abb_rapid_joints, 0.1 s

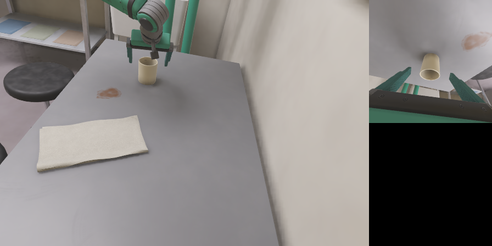R joints 68 83 -116 136 97 -95 60, 248 -69 120, -56 -10 -82, 18 -98 0, 128. Camera 1142 65 583, -77 5 -64, -7 98 16
MoveAbsJ [68.4,83.4,-115.8,136.5,96.7,-94.8,60.0], vmax, fine, tool0;
g_MoveTo 127.7;

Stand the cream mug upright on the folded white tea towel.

MoveAbsJ [70.6,80.7,-122.3,137.1,89.9,-93.0,59.8], vmax, fine, tool0;
